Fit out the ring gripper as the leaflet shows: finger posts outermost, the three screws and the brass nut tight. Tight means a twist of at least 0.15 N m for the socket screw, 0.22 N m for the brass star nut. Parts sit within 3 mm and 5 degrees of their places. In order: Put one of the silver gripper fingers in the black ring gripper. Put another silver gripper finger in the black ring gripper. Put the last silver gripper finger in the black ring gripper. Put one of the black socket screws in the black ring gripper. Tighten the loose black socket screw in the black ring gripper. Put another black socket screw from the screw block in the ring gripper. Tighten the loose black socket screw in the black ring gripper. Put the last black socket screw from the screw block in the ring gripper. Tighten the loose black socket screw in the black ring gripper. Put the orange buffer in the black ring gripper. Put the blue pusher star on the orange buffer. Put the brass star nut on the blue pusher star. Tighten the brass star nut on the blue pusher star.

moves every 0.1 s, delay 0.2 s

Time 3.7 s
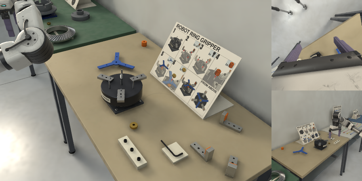C537 R376613502500600499485501599110e421594434

hold
B501499501
B503496502
B507492504
B511488506
B514484508
B517480510
B520477512
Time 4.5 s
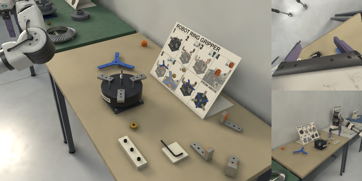C537 R378613500500600499484501599110e424594434

B524473514
B527470515
B529467516
B532465518
B534462520
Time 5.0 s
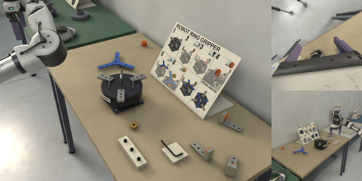C537 R388613493500600499479501598110e438594428

B536460521
B537458521
B539457522
B540456523
B541455523
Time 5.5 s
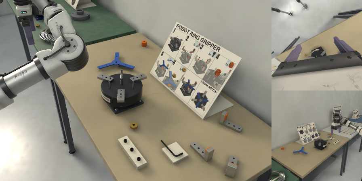C537 R400613485500600499473501596110e453594423

B541454523
B541454524
B541455524
B540455523
B540456522
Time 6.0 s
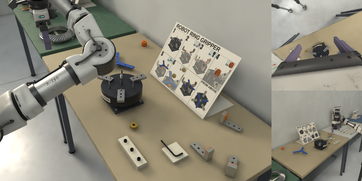C537 R417613475500600499465501594110e475594418

B538457522
B537459521
B535461520
B533464519
B530466518
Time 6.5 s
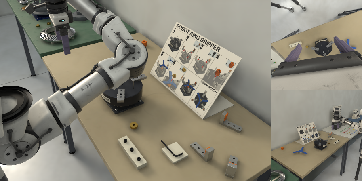C537 R436613466500600499457501590110e500594415

B528469516
B525472514
B522475513
B519478511
B516482509
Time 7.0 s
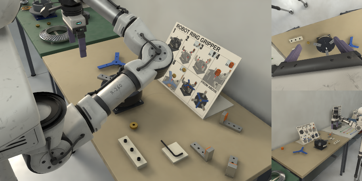C537 R447613462500600499452500588110e513594414

B512486507
B509490505
B505494503
hold
hold
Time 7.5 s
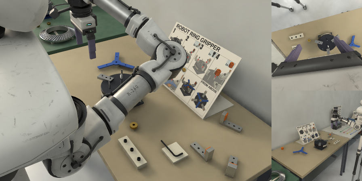C537 R455613459500600499449500586110e522594414

R510500500500496500460e507496490
R524501499500491500460e514491479
R539505498500486500460e522488466
R546509497500482500500e524487458
R552513497500479500500e523486453
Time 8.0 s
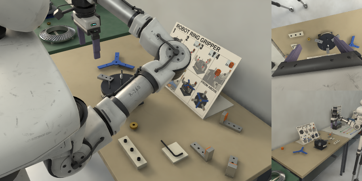C537 R459613459500600499444501583110e524592410

R554514497500479499460e519488454
R555515497500479499466e517498462
R554516498500479500500e515503466
R554517498500479500500e514509471
R554517497500479499500e511507472
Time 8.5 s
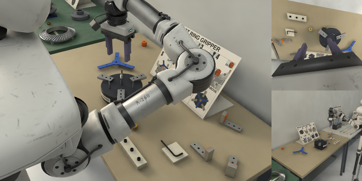C537 R488620458500600499416500555070e537588385

R553517497500479499500e509506474
R553517497500479499500e509511478
R553518498500479500500e507509480
R553520498500479500500e505504481
R553520497500479499500e505508484
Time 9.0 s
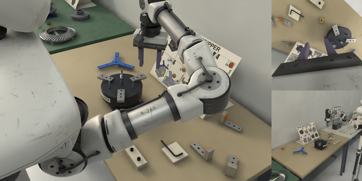C537 R513628457500600500403500524050e542592374

R552520497500479499500e506516489
R552521498500479500500e505517493
R552521498500480500500
R552522497500480499500
R551523497500480499500
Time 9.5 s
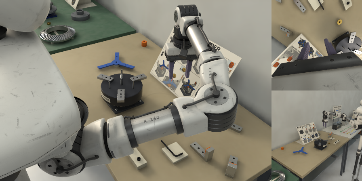C537 R543640456499600499402499483050e545600367

R551524498500480499500e502514502
R550525498501480499500e502512505
R549526498501480499500e501513507
R548528498500481499500e500514511
R547531498500482499500e499514514
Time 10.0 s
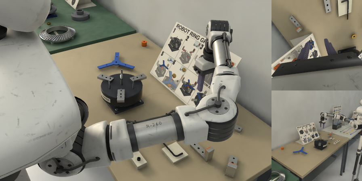C537 R569653455500600500414500449050e546608369

R544533499500482499500
R539536499500484499500
R532535500501487499500
R521532500500492499500
R511525501500496499500
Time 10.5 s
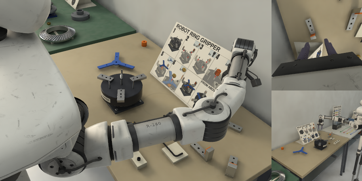C537 R592670454500600499433499425050e545616377

R504513502
R501505501
R500500500500500500500
hold
hold
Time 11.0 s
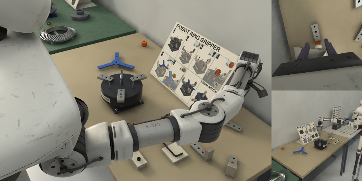C537 R596679454500600500438500422050e544620380

R503505498
R506509495500501500500
R505508495
hold
hold
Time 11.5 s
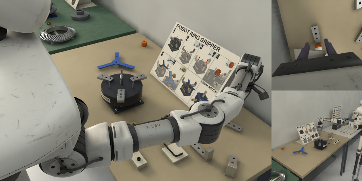C537 R598681453500600500437500422050e544621380

hold
R501511500
R501522500
R501532500
R501534501
R500530501
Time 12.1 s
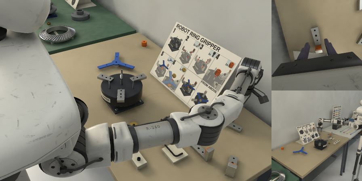C537 R598687452500600500437500422050e544625380

R500521500
R501511499
R500504500
hold
R500499500500500500460
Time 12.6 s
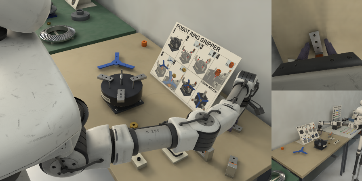C537 R598698452500600500437500422050e543631381

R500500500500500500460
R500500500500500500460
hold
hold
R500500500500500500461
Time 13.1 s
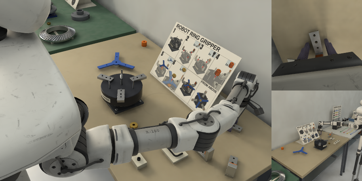C537 R598698453500600500437500422046e543631381

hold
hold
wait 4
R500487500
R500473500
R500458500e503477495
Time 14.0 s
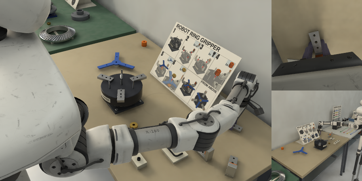C537 R598697453500600500437499422028e543630381

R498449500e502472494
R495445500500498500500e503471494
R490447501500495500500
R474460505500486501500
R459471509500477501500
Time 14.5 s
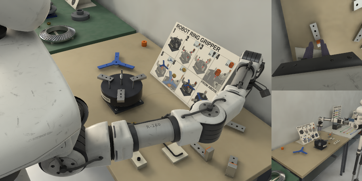C537 R597674453501600500439500421017e545619379

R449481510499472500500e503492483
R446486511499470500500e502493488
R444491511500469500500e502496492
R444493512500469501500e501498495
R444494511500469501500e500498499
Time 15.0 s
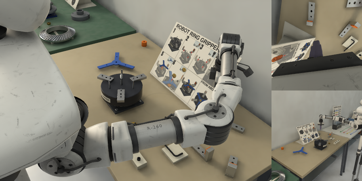C537 R572661458501600500483500401000e546613371

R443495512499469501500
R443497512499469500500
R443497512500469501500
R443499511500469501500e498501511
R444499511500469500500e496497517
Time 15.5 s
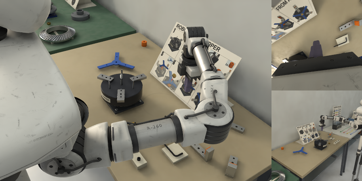C537 R542658463501600500538500408000e546613373

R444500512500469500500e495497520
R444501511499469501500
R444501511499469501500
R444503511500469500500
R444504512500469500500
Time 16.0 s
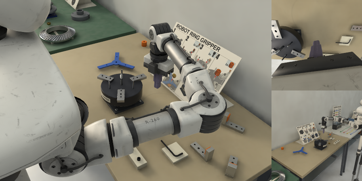C537 R516658468500600500578500438000e544612381

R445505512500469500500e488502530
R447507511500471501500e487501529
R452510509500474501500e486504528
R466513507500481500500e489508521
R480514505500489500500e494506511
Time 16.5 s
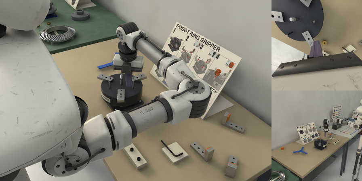C537 R485661473500600500600500492000e536614399

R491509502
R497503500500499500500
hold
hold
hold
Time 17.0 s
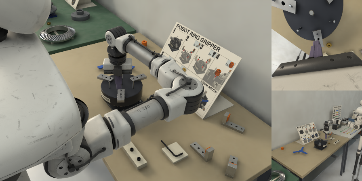C537 R480665474500600500600500502000e534616402

hold
R501500500
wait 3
R511499498500505500540
R524497496500512500540
R538495493500519501540
R547494491500524501540
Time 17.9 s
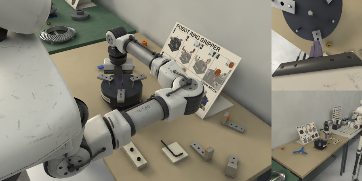C537 R482665474500600500600500499000e535616401

R552494490500527500540e514496469
R554494490500529499538e512493470
R555494490500529499500e510495473
R555495490500529500500e509499473
R555495490500528500500e507497476
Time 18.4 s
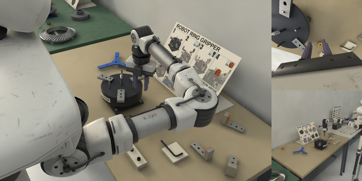C537 R508662470500600500588500453048e543614385

R555496489500529500500e505496480
R555496490500529500500e504497482
R555495490500529500500e503496486
R555496490500528499500
R554497490500528499500
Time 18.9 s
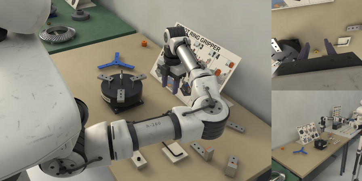C537 R537660465499600500553500415050e545613375

R555498490500529499500
R555499489500529500500e500496496
R555500490501528500500
R555500490501528499500
R554503491500529499500
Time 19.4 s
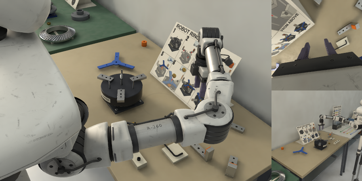C537 R566659460499600500504500400050e546612372

R554506491500529500500
R552512491500527500500
R548519491500525499500
R532532495500516499500e495512516
R515542499500507499500e498516507
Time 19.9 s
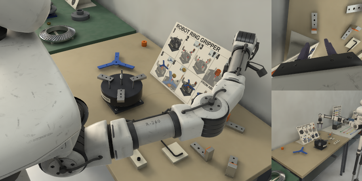C537 R594662455499600500455499411050e544614382

R504540501
R500529501
R499515501
R500505500
hold
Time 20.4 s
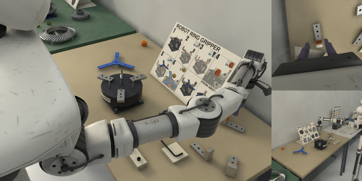C537 R600678454500600500445499416050e543620384

hold
R501505496500504500500
R503512491500507500500
R503522492
R502528497
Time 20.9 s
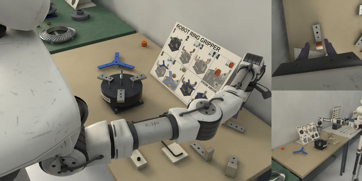C537 R600682452500600500441500419050e544622382

R500531500
R500529500
R500523500
R500516500
R500509500
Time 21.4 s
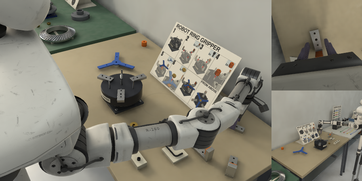C537 R600696452500600500441500420050e543630382

hold
hold
R500500500500501500460
R500500500500501500460
R500500500500500500460
hold
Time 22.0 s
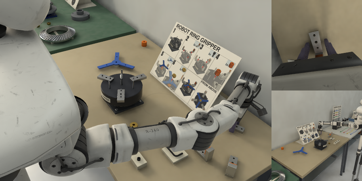C537 R600698452500600500440500420050e543631382

R500500500500500500460
R500500500500500500472
hold
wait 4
R500488500e502491497
R500477500e503485496
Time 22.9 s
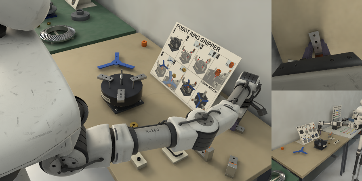C537 R600698452500600500440500420028e543631382

R500466500
R500466500
R500477500
hold
hold
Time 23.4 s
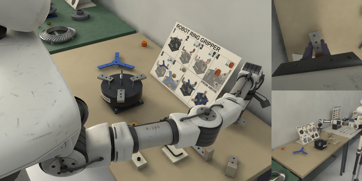C537 R601686452500600500440500420028e544624381

hold
hold
hold
R497484500500499500500
R492469501500496500500
R483458503501491500500
